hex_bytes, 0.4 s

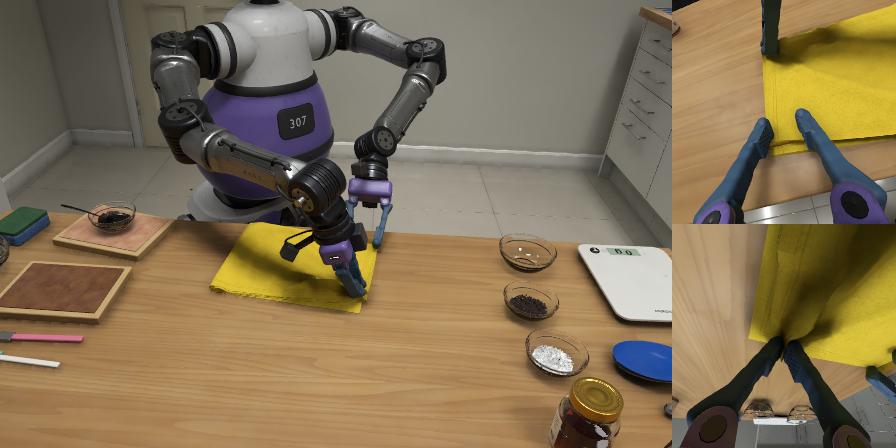R 48 583 735, 33 94 4, 12 -9 99, 3. L 70 585 887, -11 61 -78, -99 1 14, 30. Camera 1356, 1 53 85, 100 -2 0

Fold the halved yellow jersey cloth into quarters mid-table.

8057EF8047FB7F9812FFF800800800800800800B45
